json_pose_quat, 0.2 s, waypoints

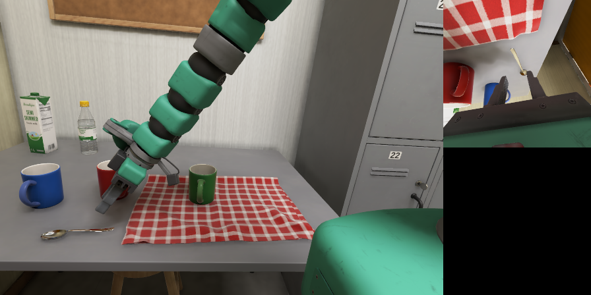R 380 505 76, -10 60 -80, -99 -15 1, 40. Camera -80 302 362, 95 -9 -31, -7 -99 8
{"arm": {"position": [0.380, 0.505, 0.076], "rotation": [0.205, -0.718, 0.619, 0.243], "gripper": 0.040}}

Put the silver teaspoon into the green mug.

{"arm": {"position": [0.367, 0.526, 0.063], "rotation": [0.200, -0.749, 0.575, 0.261]}}
